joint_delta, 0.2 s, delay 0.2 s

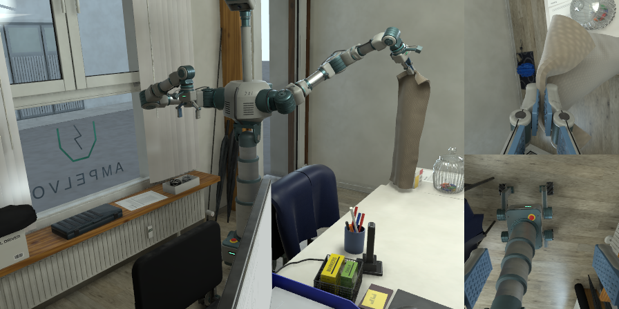R joints 94 36 -61 119 -72 115 -93, 360 -130 1174, 0 0 -100, 0 -100 0, 96. L joints 55 148 -55 71 73 -100 -9, -197 794 1361, -55 38 -74, 71 -26 -66, 4. Torso joints 394. Base. Camera 1949 1033 1539, -83 -48 -27, -49 87 -4

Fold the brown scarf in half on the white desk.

L511492493562499482566496 B500500500
